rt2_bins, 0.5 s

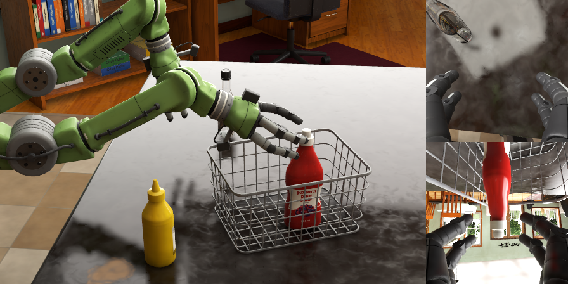R 896 0 216, 89 12 -43, -14 99 -1, 70, tips 19 -43 147, 18 43 147, -18 43 146, -18 -42 146. L 601 316 138, 26 2 -97, 10 -100 0, 115, tips 18 66 147, 18 -65 147, -18 -65 147, -18 65 147. Camera 913 -1284 865, -13 88 -46, 99 13 -2

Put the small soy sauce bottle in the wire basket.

0 51 96 155 123 156 125 113 128 128 128 128 128 128 128 128 128 128 128 128 157 166 160 135 64 153 40 128 124 129 128 133 129 128 134 129 128 122 129
